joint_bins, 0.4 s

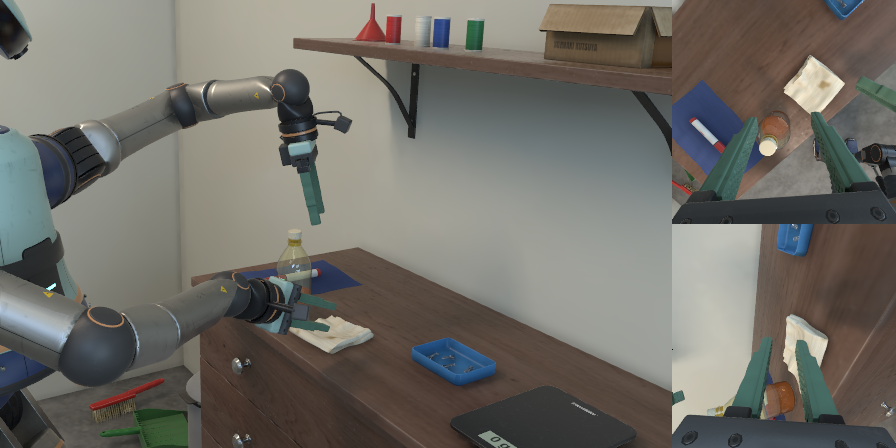R joints 69 0 -92 79 21 -30 -36, 497 243 76, 49 77 -41, -22 -35 -91, 26. L joints 129 70 -113 102 -84 91 36, 448 389 215, 22 5 -97, 11 -99 -3, 60. Torso joints 304. Camera 727 -935 581, -17 95 -28, 98 19 3

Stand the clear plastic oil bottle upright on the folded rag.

128 128 128 128 128 128 128 84 140 159 134 168 110 142 189 193 128
